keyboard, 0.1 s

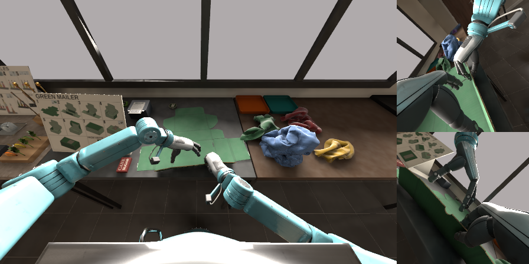R 46 546 287, -14 91 40, -30 -42 85, 0, tips 17 41 124, 22 53 126, 4 51 124. L -56 509 300, 0 100 0, -95 0 -32, 96, tips 16 12 123, 21 -105 124, 4 -107 126. Base. Head 0 49. Camera 1452, 0 75 66, 100 0 0

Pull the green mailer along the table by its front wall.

R> a3 s2 e1 L> s2
